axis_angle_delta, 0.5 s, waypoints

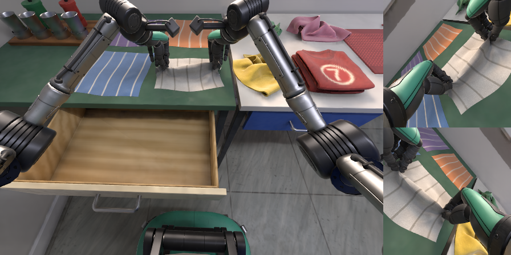R 663 -52 824, 1 0 -100, 96 27 1, 0, tips 14 38 125, 18 50 125, 4 49 127, -13 47 122, -28 49 110. L 650 120 825, 1 0 -100, -97 25 -1, 0, tips 15 -41 125, 23 -51 126, 4 -51 125, -13 -47 122, -27 -49 109. Base. Camera 198 3 1152, 52 3 -85, 4 -100 -1

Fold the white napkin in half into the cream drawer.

right position: -0.6 0.0 2.5; thumb: 0.4 2.6 -1.1; index: 0.1 -1.4 -0.6; middle: 0.1 -0.8 -0.4; ring: 0.0 0.1 0.0; little: 0.0 0.0 0.0
left position: 0.2 0.1 2.4; gripper: 0.1; thumb: 0.3 -2.6 -1.1; index: -0.3 1.4 -0.6; middle: 0.0 0.6 -0.3; ring: 0.0 0.0 0.0; little: 0.0 -0.1 0.0
base: 0.0 0.0 0.0
